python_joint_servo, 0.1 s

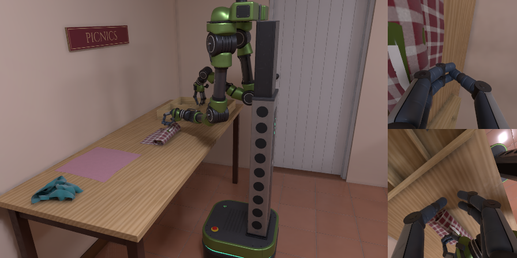R joints 3 -18 139 -16 -84 -158, 378 -266 183, 1 0 -100, -88 47 -1, 19, tips 0 -19 146, 12 17 147, -12 18 147. L joints -47 1 76 -114 -51 -65, 566 -53 96, 87 -1 -50, 50 0 87, 0, tips 0 2 144, 12 -3 145, -12 -2 146. Torso joints 708. Base. Camera -307 1659 726, 33 -88 -34, -94 -34 -3
right.servo_j([0.049, -0.314, 2.429, -0.282, -1.462, -2.759])
right.gripper.move(0.019)
right.move_thumb(0.000, -0.019, 0.146)
right.move_index(0.012, 0.017, 0.147)
right.move_middle(-0.012, 0.018, 0.147)
left.servo_j([-0.815, 0.024, 1.331, -1.991, -0.893, -1.133])
left.gripper.move(0.000)
left.move_thumb(0.000, 0.002, 0.144)
left.move_index(0.012, -0.003, 0.145)
left.move_middle(-0.012, -0.002, 0.146)
torso.move(0.708)
base.move(0.000, 0.000, 0.000)

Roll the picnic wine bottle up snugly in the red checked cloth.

left.servo_j([-0.860, -0.021, 1.387, -1.961, -0.930, -1.168])
left.move_thumb(0.000, -0.006, 0.140)
left.move_index(0.012, 0.003, 0.143)
left.move_middle(-0.012, 0.005, 0.143)
